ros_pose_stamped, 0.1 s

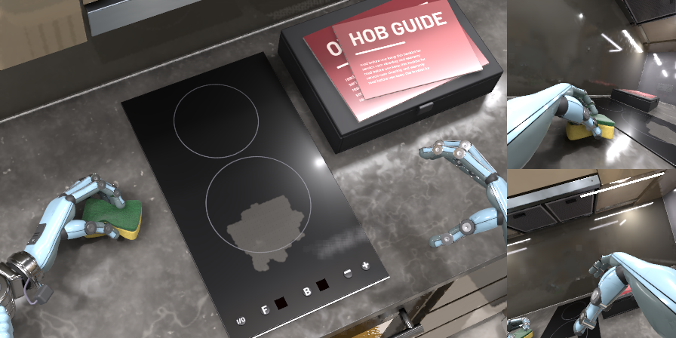R 460 -356 258, 44 77 -47, 89 -33 31, 108, tips 16 23 126, 25 155 127, 7 155 127, -11 156 122, -28 156 103. L 713 76 43, -27 -78 -56, -85 47 -25, 36, tips 17 -62 127, 25 -113 127, 6 -118 128, -12 -121 123, -28 -116 106. Camera 128 178 1385, 38 -24 -89, -43 -90 6
right_pose: {position: {x: 0.4602, y: -0.3563, z: 0.2579}, orientation: {x: -0.655, y: -0.553, z: -0.484, w: 0.175}}
right_gripper: {position: 0.1080}
right_thumb: {thumb_x: 0.0161, thumb_y: 0.0228, thumb_z: 0.1263}
right_index: {index_x: 0.0249, index_y: 0.1553, index_z: 0.1273}
right_middle: {middle_x: 0.0065, middle_y: 0.1551, middle_z: 0.1273}
right_ring: {ring_x: -0.0114, ring_y: 0.1558, ring_z: 0.1225}
right_little: {little_x: -0.0280, little_y: 0.1559, little_z: 0.1030}
left_pose: {position: {x: 0.7134, y: 0.0759, z: 0.0430}, orientation: {x: 0.397, y: -0.790, z: 0.325, w: 0.334}}
left_gripper: {position: 0.0365}
left_thumb: {thumb_x: 0.0175, thumb_y: -0.0623, thumb_z: 0.1271}
left_index: {index_x: 0.0253, index_y: -0.1129, index_z: 0.1273}
left_middle: {middle_x: 0.0063, middle_y: -0.1176, middle_z: 0.1276}
left_ring: {ring_x: -0.0115, ring_y: -0.1209, ring_z: 0.1228}
left_little: {little_x: -0.0282, little_y: -0.1159, little_z: 0.1057}

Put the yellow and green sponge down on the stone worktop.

right_pose: {position: {x: 0.4601, y: -0.3563, z: 0.2580}, orientation: {x: -0.654, y: -0.553, z: -0.485, w: 0.176}}
left_pose: {position: {x: 0.7129, y: 0.0769, z: 0.0306}, orientation: {x: 0.399, y: -0.790, z: 0.325, w: 0.333}}
left_gripper: {position: 0.0219}
left_thumb: {thumb_x: 0.0158, thumb_y: -0.0644, thumb_z: 0.1273}
left_index: {index_x: 0.0253, index_y: -0.1128, index_z: 0.1273}
left_middle: {middle_x: 0.0063, middle_y: -0.1132, middle_z: 0.1268}
left_ring: {ring_x: -0.0115, ring_y: -0.1203, ring_z: 0.1227}
left_little: {little_x: -0.0279, little_y: -0.1141, little_z: 0.1058}
